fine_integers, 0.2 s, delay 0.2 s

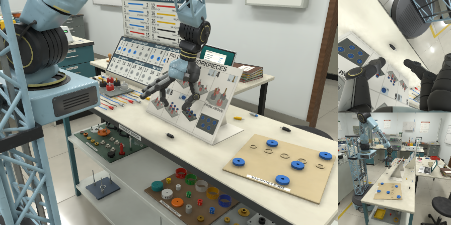R 473 -162 142, -14 18 -97, -62 75 23, 48, tips 0 -37 176, 30 125 157, 0 35 178, -30 125 157. Base. Camera -310 -841 566, 68 62 -41, 67 -74 -1
47326,-16183,14151,10349,-28705,-3420,4827,0,-3663,17593,3034,12465,15698,0,3493,17785,-3034,12472,15691,0,0,0

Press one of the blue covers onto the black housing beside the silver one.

46134,-29641,14251,10778,-28865,-2191,4918,0,-3749,17588,3034,12429,15784,0,3557,17778,-3034,12463,15755,17,-8,-1
